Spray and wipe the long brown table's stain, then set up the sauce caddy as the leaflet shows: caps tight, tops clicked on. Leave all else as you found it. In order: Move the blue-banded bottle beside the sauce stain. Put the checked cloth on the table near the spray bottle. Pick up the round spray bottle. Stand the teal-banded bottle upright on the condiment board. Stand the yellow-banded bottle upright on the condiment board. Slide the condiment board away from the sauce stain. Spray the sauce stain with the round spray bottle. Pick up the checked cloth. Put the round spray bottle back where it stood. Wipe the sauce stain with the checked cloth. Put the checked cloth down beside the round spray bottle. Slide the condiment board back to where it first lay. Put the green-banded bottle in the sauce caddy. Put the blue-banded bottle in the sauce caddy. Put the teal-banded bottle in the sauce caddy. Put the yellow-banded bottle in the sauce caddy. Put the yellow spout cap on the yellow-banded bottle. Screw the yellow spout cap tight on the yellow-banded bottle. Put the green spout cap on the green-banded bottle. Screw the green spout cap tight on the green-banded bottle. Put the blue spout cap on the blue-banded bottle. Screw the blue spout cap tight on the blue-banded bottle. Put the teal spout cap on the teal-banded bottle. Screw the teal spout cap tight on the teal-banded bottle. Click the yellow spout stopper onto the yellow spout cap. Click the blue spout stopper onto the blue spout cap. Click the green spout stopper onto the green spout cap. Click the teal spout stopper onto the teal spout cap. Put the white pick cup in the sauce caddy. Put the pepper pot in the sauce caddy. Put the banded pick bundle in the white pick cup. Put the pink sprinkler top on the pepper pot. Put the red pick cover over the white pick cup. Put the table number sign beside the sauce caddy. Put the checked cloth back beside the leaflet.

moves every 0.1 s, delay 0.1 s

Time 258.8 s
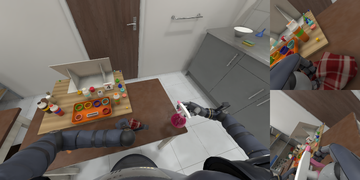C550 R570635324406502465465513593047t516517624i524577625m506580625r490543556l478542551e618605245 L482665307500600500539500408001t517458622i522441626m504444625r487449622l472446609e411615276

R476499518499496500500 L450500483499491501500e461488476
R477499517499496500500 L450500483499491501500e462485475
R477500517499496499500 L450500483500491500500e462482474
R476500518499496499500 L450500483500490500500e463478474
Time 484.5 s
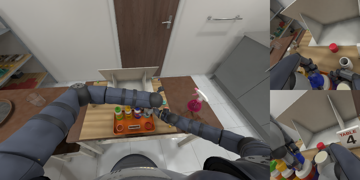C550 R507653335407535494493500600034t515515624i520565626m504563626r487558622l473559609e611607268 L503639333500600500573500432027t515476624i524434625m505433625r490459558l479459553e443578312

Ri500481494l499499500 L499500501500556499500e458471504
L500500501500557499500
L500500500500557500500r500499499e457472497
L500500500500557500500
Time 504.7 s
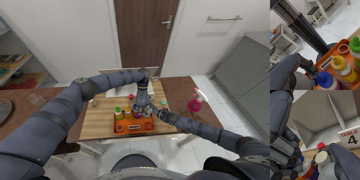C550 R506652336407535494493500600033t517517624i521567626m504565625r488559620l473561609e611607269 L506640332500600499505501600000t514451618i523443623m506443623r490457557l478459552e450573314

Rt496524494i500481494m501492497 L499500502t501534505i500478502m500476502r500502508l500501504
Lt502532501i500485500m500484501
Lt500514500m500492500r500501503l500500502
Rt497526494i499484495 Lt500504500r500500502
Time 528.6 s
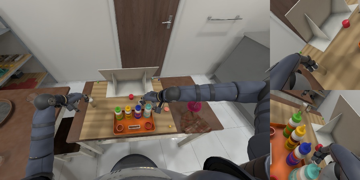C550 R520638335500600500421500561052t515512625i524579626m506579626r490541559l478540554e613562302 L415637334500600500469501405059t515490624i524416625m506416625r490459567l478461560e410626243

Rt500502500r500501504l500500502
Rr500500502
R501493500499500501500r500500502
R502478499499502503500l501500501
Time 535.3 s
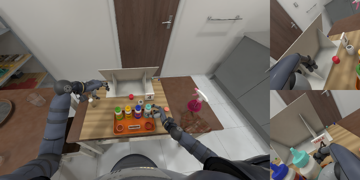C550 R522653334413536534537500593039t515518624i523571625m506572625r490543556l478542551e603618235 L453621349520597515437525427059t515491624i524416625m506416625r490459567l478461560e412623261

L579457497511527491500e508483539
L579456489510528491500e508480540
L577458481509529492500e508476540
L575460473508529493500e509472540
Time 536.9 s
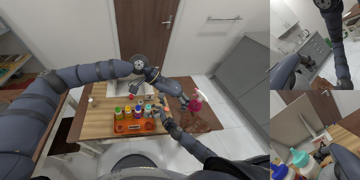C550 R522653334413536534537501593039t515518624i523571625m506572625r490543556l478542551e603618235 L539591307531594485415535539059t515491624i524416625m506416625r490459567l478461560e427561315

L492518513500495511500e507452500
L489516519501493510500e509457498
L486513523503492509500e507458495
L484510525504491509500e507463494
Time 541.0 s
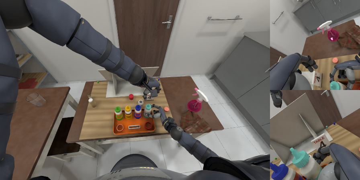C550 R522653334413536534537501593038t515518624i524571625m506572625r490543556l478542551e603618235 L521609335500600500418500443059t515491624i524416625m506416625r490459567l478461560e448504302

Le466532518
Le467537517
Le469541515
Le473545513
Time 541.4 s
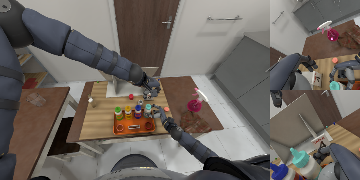C550 R522653334413536534537501593038t515518624i524571625m506572625r490543556l478542551e603618235 L521609335500600500418500443059t515491624i524416625m506416625r490459567l478461560e435517309

Le476546510
L500501500500498500500t500499500m500501500e480544507
Rt503529492i498485496 L500505500500488500500e493531505
L500509499500476500500t500498500i500501500e508519505
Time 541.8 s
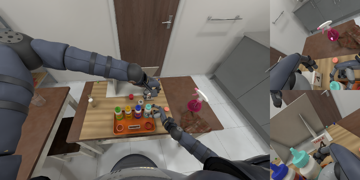C550 R522653334413536534537501593038t515518624i524571625m506572625r490543556l478542551e603618235 L521609335500600500418500442059t515490624i524416625m506416625r490459567l478461560e425536313

Re499500499 L501510499500470500500t500499500e515511505
L501510499501469500500e520509505
Re501501500 L501511499501469500500e524509505
L501511499500469500500e526509504
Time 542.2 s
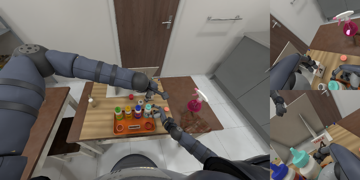C550 R522653334413536534537500593038t515518624i524571625m506572625r490543556l478542551e603618235 L521613335500600500447500415057t515489624i524417625m506417625r490459567l478461560e429543315

L500511500500469500500e529509503
L500510500500469501500m500501500e529513502
Re499500499 L500511499500469501500e525529502
L501511499500469500500e522546499
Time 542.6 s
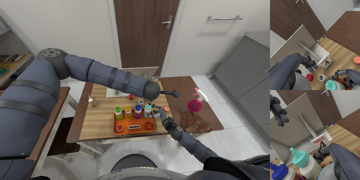C550 R522652334413536534537500593038t515518624i524571625m506572625r490543556l478542551e604617235 L521617335500600500490500400057t515489624i524417625m506417625r490459567l478461560e441546317

Re497498498 L500511500500470500500e521551496
L499512499500470501500t500498500i500501500m500501500e523550492
L500511499500469501500t500499500e525538491
L501510499500471501500
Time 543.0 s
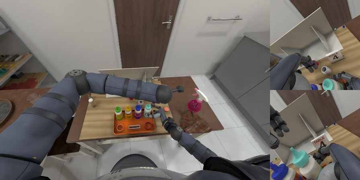C550 R522653334413536534537500593038t515518624i524571625m506572625r490543556l478542551e603618235 L521622335500600500535500406056t515489624i524417625m506418626r490459567l478461560e450567315

L500507500501482501500
L499502500501494500500
L499500500
hold
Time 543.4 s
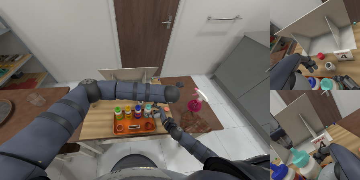C550 R522653334413536534537500593038t515518624i524571625m506572625r490543556l478542551e603618235 L521625335500600500560501420055t515488624i524418625m506418626r490459567l478461560e456573313

hold
hold
L501500499
hold
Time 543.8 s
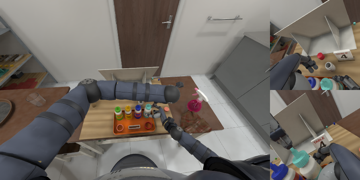C550 R522653334413536534537500593038t515518624i524571625m506572625r490543556l478542551e603618235 L521625335500600501560500420055t515488624i524418625m506418626r490459567l478461560e456573313

hold
hold
L499514499
L498527499
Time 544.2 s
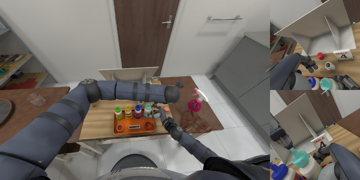C550 R522653334413536534537500593038t515518624i524571625m506572625r490543556l478542551e603618235 L521625335500600501559500420055t515488624i524418625m506418626r490459567l478461560e456573313

L498533499
L499529500e500522492
L500518500e500518493
hold
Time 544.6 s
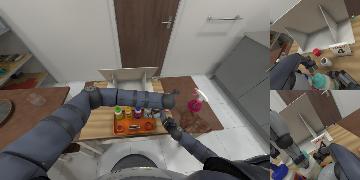C550 R522653334413536534537500593038t515518624i524571625m506572625r490543556l478542551e603618235 L521638334500600500559500420055t515488624i524418625m506418626r490459567l478461560e456581310

L500500500
Lt500496500i500504500m500505500
Lt500495500i500505500
Lt500495500i500505500m500505500
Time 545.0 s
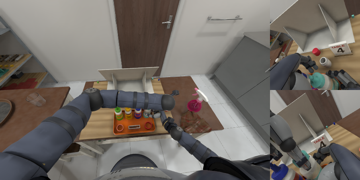C550 R522653334413536534537500593038t515518624i524571625m506572625r490543556l478542551e603618235 L521639334500600500559500420051t515486624i524420625m506421626r490459567l478461560e456583309

Lt500496500i500505500m500505500
Lt500496500i500505500m500505500
Lt500496500i500505500m500505500
Lt500496500i500505500m500505500
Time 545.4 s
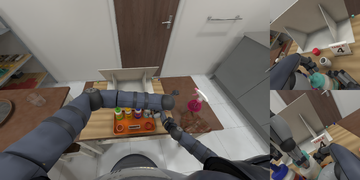C550 R522653334413536534537500593038t515518624i524571625m506572625r490543556l478542551e603618235 L521639334500600500559500420039t515481624i524427625m506427626r490459567l478461560e456583309

Lt500496500i500505500m500505500
Lt500496500i500505500m500506500
Lt500501500i500505500m500501500
Lt500499500i500501500m500502499
Lt501488498i499504499m500506498r500500498l501499499
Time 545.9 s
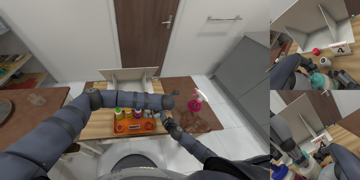C550 R522653334413536534537500593038t515518624i524571625m506572625r490543556l478542551e603618235 L521639334500600501559500420032t515479625i524433626m506432626r490459567l478461560e456583309

Lt502477494i498509497m500511496r500500497l501500497
Lt502470491i498513496m499514495l501500497
Lt502472491m499514494r500500497l501500497
Lt502472491i498514496m500515494r500500497l501499497
Lm500515494r500500497
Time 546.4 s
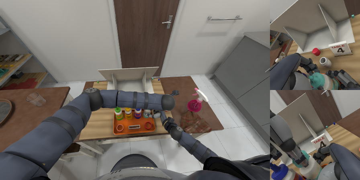C550 R522653334413536534537500593038t515518624i524571625m506572625r490543556l478542551e603618235 L521639334500600500559500420027t516476624i524433625m505433625r490460563l479461556e456583309

Lr500500497l500500498
Lr500500497l500500498
hold
Lr500499497l500499498
hold
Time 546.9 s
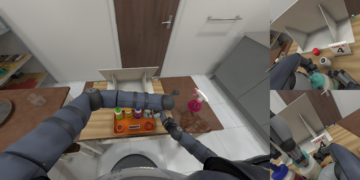C550 R522653334413536534537500593038t515518624i524571625m506572625r490543556l478542551e603618235 L521639334500600500559500420027t516476624i523433625m505434625r490460559l479460553e456583309

hold
L499500500499523500500e480505501
Rt501529492 L500500500499546500500t501472491r500499499l500499499e458515498
L499500501500556500500e449511498
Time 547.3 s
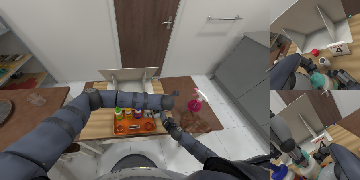C550 R522653334413535534537500593038t515518624i524571625m506572625r490543556l478542551e603618235 L521639334500600500549500413027t516476624i523433625m505434625r490459557l479459551e453583310

L499500501501557499500
L500500500500557499500
L501500500500557500500e458475504
L501500500500554500500
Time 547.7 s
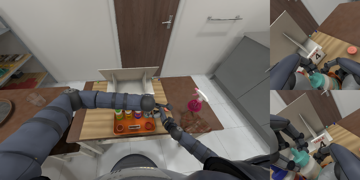C550 R522653334413536534537500593038t515518624i524571625m506572625r490543556l478542551e603618235 L521639335499600500469500405027t515476624i523433625m505434625r490458556l478458551e433583310

L500501500499551499500e479469505
Re500500499 L500501500499545499500
L500500500500537499500
L500500500499532499500
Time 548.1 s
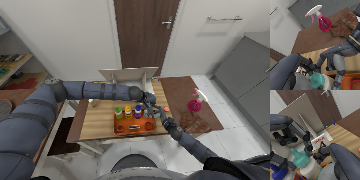C550 R522653334413536534537500593038t515518624i524571625m506572625r490543556l478542551e603618235 L521639334499600500413499451027t515476624i523434625m505434625r490458556l478458551e424571312

L500500501499531499500
L500500501500532500500e506512499
L501500500500533500500e508529495
L501500499500533500500e513536493
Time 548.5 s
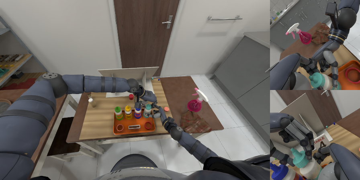C550 R522653334413536534537500593038t515518624i524571625m506572625r490543556l478542551e603618235 L521639334499600500400499496027t515476624i523433625m505434625r490458556l478458551e425568313

L500500499500538500500e523532494
L500501499500547500500
L500501499499553500500
L501500499500556500500
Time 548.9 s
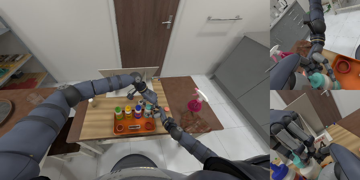C550 R522653334413536534537500593038t515518624i524571625m506572625r490543556l478542551e603618235 L522639334500600501414500550027t515476624i523433625m505434625r490458556l478458551e435580311

L501500499500545500500t500485496i499507498m500507497
L500500499499523501500t499500500i500500501m500501500
L499500500500494501500t500501500i500498500m500499500e494498501
L499501501500466501500t500502500i500497500m500497500
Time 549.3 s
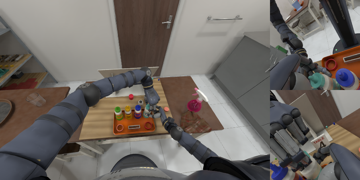C550 R522653334413535534537501593038t515518624i524571625m506572625r490543556l478542551e603618235 L521639334501600500457501590029t515477624i523433626m505433625r490458556l478458551e453578312

L498501501500450501500t500503500i500496500m500496500
L499500501500445501500t501507500i500492500m500492500r500501502l500501501e445504496
L500499501500448500500t501507500i500492500m500492500l501502505
L500500500501454500500t501503500m501494500r500501506l500501504
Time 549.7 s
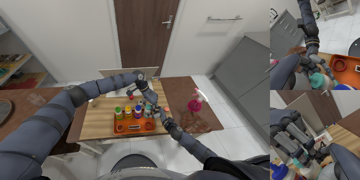C550 R522653334413536534537500593038t515518624i524571625m506572625r490543556l478542551e603618235 L522639334499600500412499548038t514482624i523428626m505428626r490458557l478459551e435580311

L500500500501459500500r500501504l501502504
L500499500500461499500t500499500l500501504e482504494
Re500500500 L500500500500460499500r500500502l500501504e488517490
L500500500500459500500r500500502l500499503
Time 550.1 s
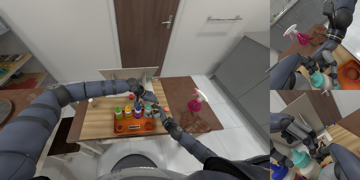C550 R522653334413536534537500593038t515518624i524571625m506572625r490543556l478542551e603618235 L521639334499600500401499487047t515485624i523422626m506422626r490460562l479461556e423579309

L500500500501456500500r500500502l501500502
L500500501501452500500r500500502
L500499501501448500500r500500502
L499499501500445501500
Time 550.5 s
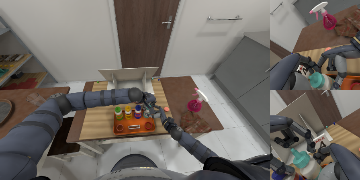C550 R522653334413536534537501593038t515518624i524571625m506572625r490543556l478542551e603618235 L521640334500600500428500430047t515484624i523422626m506422626r490460564l479461560e424589305

L499500500500443501500e545523493
L500501500500442501500
L500501499500443502500e553501500
L499501498499443502500e552482509
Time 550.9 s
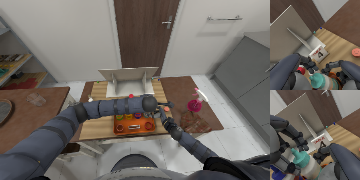C550 R522653334413536534537500593038t515518624i524571625m506572625r490543556l478542551e603618235 L521639335502600500502500400047t515484624i523422626m506422626r490460566l479461560e440599302

L499499499500455502500e540479509
L499499499500477502500
hold
hold
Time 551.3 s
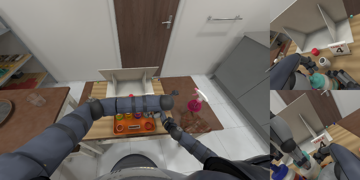C550 R522653334413536534537501593038t515518624i524571625m506572625r490543556l478542551e603618235 L521639335501600500559500420047t515484624i523422626m506422626r490460566l479461560e455593304

Lt500495500i500506500m500506500
Le500494504
Lt500495500i500506500m500506500
L500499500t500496500i500506500m500506500
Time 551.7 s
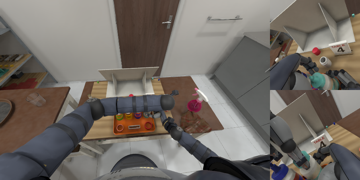C550 R522653334413536534537500593038t515518624i524571625m506572625r490543556l478542551e603618235 L521639334500600500560500420039t515481624i523427626m506427626r490460566l479461560e456592305

Lt500496500i500506500m500506500
Lt500496500i500506500m500506500
Lt500501500i500501500m500506500
Lt500494499i500504499m500503499
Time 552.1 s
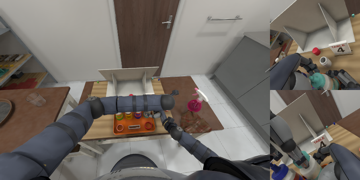C550 R522653334413536534537500593038t515518624i524571625m506572625r490543556l478542551e603618235 L521639334500600500560500420031t515478625i524432626m506433626r490460566l479461560e456592305

Lt501482495i499509497m500507496r500500498l500500498
Lt502473492i498513496m499510495r500500497
Lt502479494i499510497m499508496l501500497
Li499511497m500509497r500500497e500494503
Lt502479495r500500497l501499497
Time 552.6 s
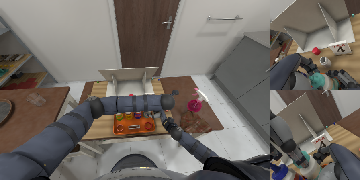C550 R522653334413536534537500593038t515518624i524571625m506572625r490543556l478542551e603618235 L521639334500600500560500420028t515476624i524433625m506434625r491460563l479461558e456592305

Lt502479494m500510496
Lt502478494i498512497r500500497l500500498
Ll500500498
Lt502477494r499499497l500500498
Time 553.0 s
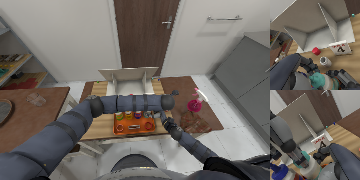C550 R522653334413536534537501593038t515518624i524571625m506572625r490543556l478542551e603618235 L521639334500600500560500420027t515476624i525433626m506434625r491460559l479461554e456590306

L500500501500513500500t502476493i497513496m500511496l500499498
L501500501500535500500e470488510
L500500501500550500500t503475493r500499499l500499499e455490509
L500500500500556499500t503472491i498515495m499512495l500499499
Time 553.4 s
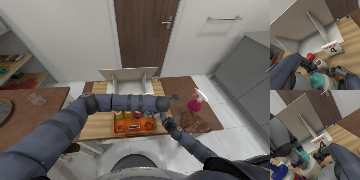C550 R522653335413536534537501593038t515518624i524571625m506572625r490543556l478542551e603618235 L521639335499600500531500405027t515476624i524433626m506435625r490459557l479460552e450588308

L500500500500557499500r500498499
L501500500500557500500l500499499
L501500500499556500500
L501501500499553499500e472472504
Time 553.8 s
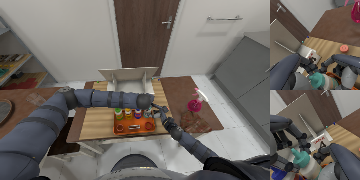C550 R522653334413536534537500593038t515518624i524571625m506572625r490543556l478542551e603618235 L521639335499600500450499413027t516476624i524434625m506435625r490457556l478458551e431582310

L500501500499548499500
L500500499499541499500
Rt503529492i498484496m500486496 L501500500499535499500
L501500500500532499500
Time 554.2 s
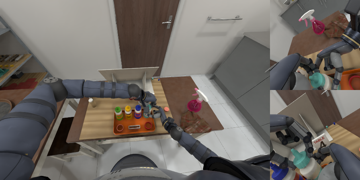C550 R522653334413536534537500593038t515518624i524571625m506572625r490543556l478542551e603618235 L521640334499600500407499462027t516476624i524433625m506435625r490457556l478458551e423571312

L500500500500531499500
L500500500500532499500e508514499
L501500500500534499500e512530495
L501500499500537500500e519535493
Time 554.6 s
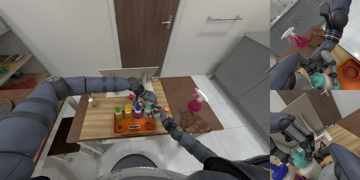C550 R522653334413536534537500593038t515518624i524571625m507572625r490543556l478542551e603618235 L522640335499600500400499508027t516476624i524433625m506435625r490457556l478458551e426570313

L500500498499544500500
L500501498499551500500
L500501499500555500500
L500500499500551500500t500480495i498511497m500508497
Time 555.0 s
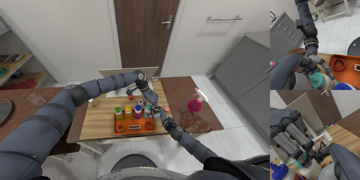C550 R522653334413536534537500593038t515518624i524571625m507571625r490543556l478542551e603618235 L522640334500600500427500568027t516476624i524433625m506435625r490457556l478458551e439580312

L500500499500532500500t500494499i500503499m500502499
L500500499t500501500i500499500m500499500
Lt500502500i500498500m500498500
Lt500503500i500497500m500497500
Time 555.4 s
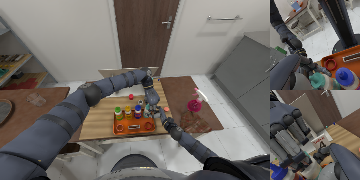C550 R522653334413536534537500593038t515518624i524571625m507571625r490543556l478542551e603618235 L522640334501600500457500591030t516478624i524432626m505434625r490457556l478458551e453578312

Lt500503500i500495500m500495500
Lt500508500i500491500m500490500r500503503l500501501
Lt499505500i500493500r500502506l501502505
Lt499502500m501494500r500501505l500501504
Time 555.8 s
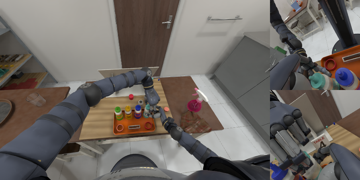C550 R522653334413536534537500593038t515518624i524571625m507571625r490543556l478542551e603618235 L522640334500600500457500591044t516484624i524424626m506426625r490459558l478459552e454578312

Lr500500503l500500504
L500500500500495500500r500500502l500501504
L500500500500475501500r500500502e471503502
L500500501500455501500r500500502l501501503
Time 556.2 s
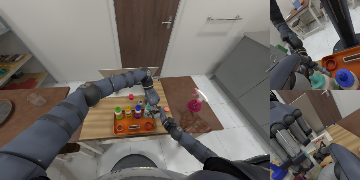C550 R522653334413536534537500593038t515518624i524571625m507571625r490543556l478542551e603618235 L522640334500600500455500589047t515485624i524422626m506422625r490460562l478460557e453578312

L498500502500446500500r500500502
L499499501501446499500r500500502e447501495
L500499500501452499500r500500502
L501499500500457499500
